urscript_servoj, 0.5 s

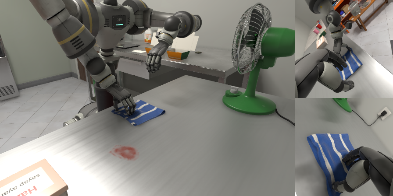R joints -37 135 4 129 -10 -27 124, 487 -243 864, 0 0 -100, 91 42 -1, 54, tips 13 9 104, 18 76 105, 4 75 105, -11 73 102, -23 74 92. L joints 99 30 -87 112 94 -55 -15, 488 -59 994, 0 -1 -100, 6 100 -1, 35, tips 13 -16 105, 17 -64 105, 3 -63 105, -11 -64 102, -23 -65 92. Torso joints 216. Camera 1020 -676 1227, -62 66 -42, 73 68 -1
servoj([-0.6495, 2.3605, 0.0664, 2.2565, -0.1688, -0.4750, 2.1587]) # right
rq_move(85) # right
set_thumb([0.013, 0.009, 0.104]) # right
set_index([0.018, 0.076, 0.105]) # right
set_middle([0.004, 0.075, 0.105]) # right
set_ring([-0.011, 0.073, 0.102]) # right
set_little([-0.023, 0.074, 0.092]) # right
servoj([1.7323, 0.5321, -1.5124, 1.9547, 1.6405, -0.9666, -0.2546]) # left
rq_move(144) # left
set_thumb([0.013, -0.016, 0.105]) # left
set_index([0.017, -0.064, 0.105]) # left
set_middle([0.003, -0.063, 0.105]) # left
set_ring([-0.011, -0.064, 0.102]) # left
set_little([-0.023, -0.065, 0.092]) # left
set_torso([0.216])

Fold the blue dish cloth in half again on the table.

servoj([-0.6559, 2.3514, 0.0645, 2.2597, -0.1759, -0.4818, 2.1545]) # right
rq_move(171) # right
set_thumb([0.014, 0.035, 0.098]) # right
set_index([0.017, 0.062, 0.105]) # right
set_middle([0.003, 0.068, 0.104]) # right
set_ring([-0.011, 0.071, 0.102]) # right
set_little([-0.023, 0.072, 0.092]) # right
servoj([1.7335, 0.5313, -1.5117, 1.9533, 1.6415, -0.9675, -0.2550]) # left
set_thumb([0.012, -0.016, 0.105]) # left
set_ring([-0.010, -0.064, 0.103]) # left
